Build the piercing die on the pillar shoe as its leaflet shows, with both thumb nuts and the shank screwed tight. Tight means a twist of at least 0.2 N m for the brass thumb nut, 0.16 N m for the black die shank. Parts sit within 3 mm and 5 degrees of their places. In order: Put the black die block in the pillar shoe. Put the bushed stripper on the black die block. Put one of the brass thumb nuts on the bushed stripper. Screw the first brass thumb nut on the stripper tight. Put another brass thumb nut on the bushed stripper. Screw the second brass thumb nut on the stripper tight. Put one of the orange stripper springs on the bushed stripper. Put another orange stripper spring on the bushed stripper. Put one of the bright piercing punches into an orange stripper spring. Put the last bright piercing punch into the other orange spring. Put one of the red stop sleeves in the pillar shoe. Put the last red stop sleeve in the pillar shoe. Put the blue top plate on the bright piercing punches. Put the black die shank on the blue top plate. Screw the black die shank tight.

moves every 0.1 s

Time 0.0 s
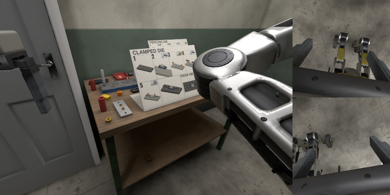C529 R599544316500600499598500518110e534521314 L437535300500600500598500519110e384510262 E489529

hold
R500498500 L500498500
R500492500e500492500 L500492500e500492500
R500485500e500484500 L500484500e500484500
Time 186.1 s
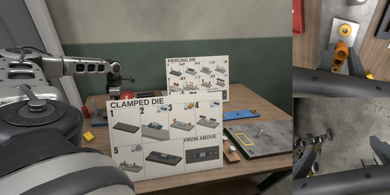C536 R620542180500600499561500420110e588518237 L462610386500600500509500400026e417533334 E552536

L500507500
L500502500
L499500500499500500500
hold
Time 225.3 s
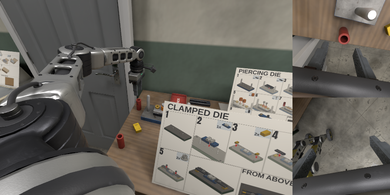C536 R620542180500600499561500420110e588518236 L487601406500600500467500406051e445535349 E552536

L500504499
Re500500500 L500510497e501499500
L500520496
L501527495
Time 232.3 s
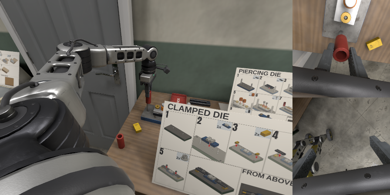C536 R620541180500600499560500420110e588518236 L502598393500600500467500406029e446533349 E552536

L500526500
L499525500
L499522500
L499519499
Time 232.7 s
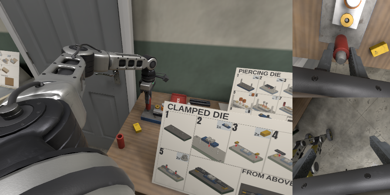C536 R620542180500600499561500420110e588518236 L502609393501600500467500406029e447535349 E552536

L499514499
L499509499
L499504499
hold
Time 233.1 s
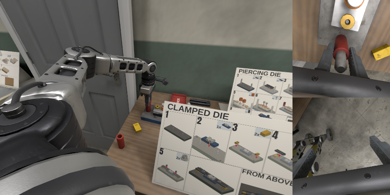C536 R620542180500600499561500420110e588518236 L502612393501600500467500406029e448537349 E552536

hold
L499500499500500501515
hold
hold
L500500500
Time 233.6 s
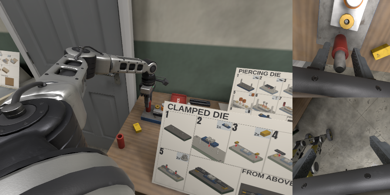C536 R620542180500600499561500420110e588518236 L502612393500600500467500406044e448537349 E552536

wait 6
L499500501
hold
hold
hold
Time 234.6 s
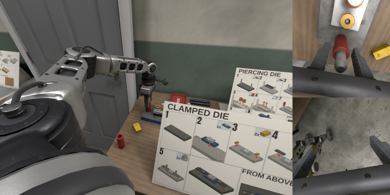C536 R620542180500600499561500420110e588518236 L502612393500600500467500406044e448537349 E552536

L501494500
L501486500
L501473499500503499500
L499463497500506500500
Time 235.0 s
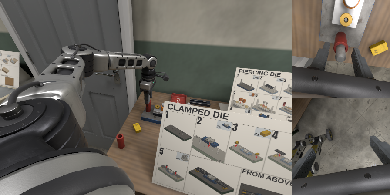C536 R620542180500600499561500420110e588518236 L502604393501600500464500407044e447535349 E552536

L494459489500511500500
L486463479500515500500
L477474467500517500500
L472486459499516500506
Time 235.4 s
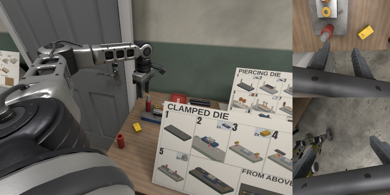C536 R620542180500600499561500420110e588518236 L495590382501600501445501416044e435533345 E552536

L470495455499515501500
L471499454500515501500
L470501453499515500500e462510471
L469502454499515500500e464513468
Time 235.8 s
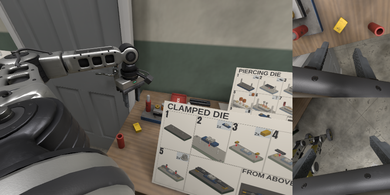C536 R620541180500600499561500420110e588518236 L482589363500600501428501430050e418536334 E552536

L471506455499516500500e467514466
L474511457499516500500
L478520464499516500500
L483526473499514501500
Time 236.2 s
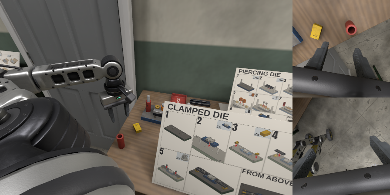C536 R620542180500600499560500420110e588518237 L471596347500600501414501449050e405541320 E552536

L491523485499510501500
L496516494500506500500
L499508499
L499503500
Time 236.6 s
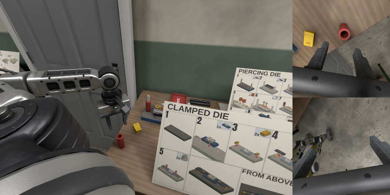C536 R620542180500600499561500420110e588518236 L469602344500600501410500456050e403540317 E552536

hold
hold
L501504497499500500493
L502510494
L502519491500500501500e502500503
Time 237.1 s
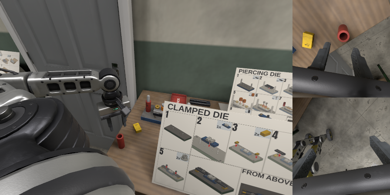C536 R620542180500600499561500420110e588518236 L470604343500600500410500456043e403540317 E552536

L502526490e503501504
L502527493e503500505
L501524497
L499519499
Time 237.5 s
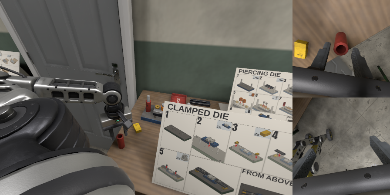C536 R620542180500600499561500420110e588518236 L470615340499600500410499456043e404540319 E552536

L499513500
L500507500
hold
hold
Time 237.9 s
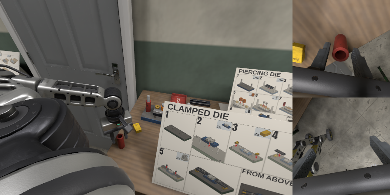C536 R620542180500600499561500420110e588518236 L470619340499600500410499456043e405540320 E552536

L500499500500500500460
L500499500500500500460
L500500500500500500471
hold
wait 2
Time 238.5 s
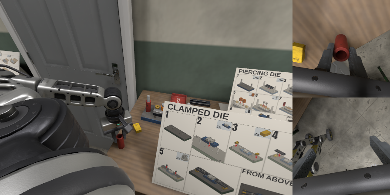C536 R620542180500600499561500420110e588518236 L470619340499600500410499456029e405540320 E552536

L500494500
L501486500
L503474500
L507463502e499503498
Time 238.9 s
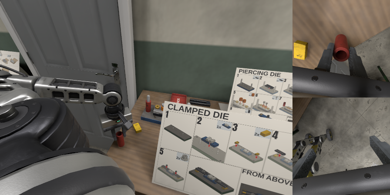C536 R620542180500600499561500420110e588518236 L471613340499600500410499456029e404540319 E552536

L518460509e510504513
L531463516
L539467520
L541470521
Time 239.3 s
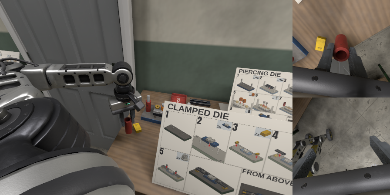C536 R620541180500600499561500420110e588518236 L482597345499600500410499456029e412539329 E552536

L542472523
L543475526
L545480527
L547484526
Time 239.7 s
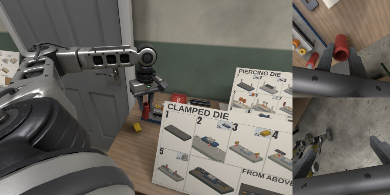C536 R620541180500600499561500420110e588518236 L501586356499600500410499456029e430533343 E552536

L548485526e548483520
L547485527
L548485528
L548487526
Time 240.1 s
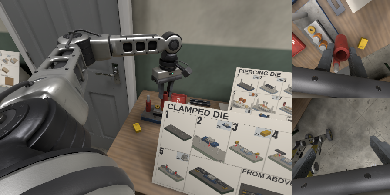C536 R620541180500600499561500420110e588518236 L521580367499600499410499456029e452526350 E552536

L547486527
L545485528e553490500
L540486526e550491496
L535488522e546495493
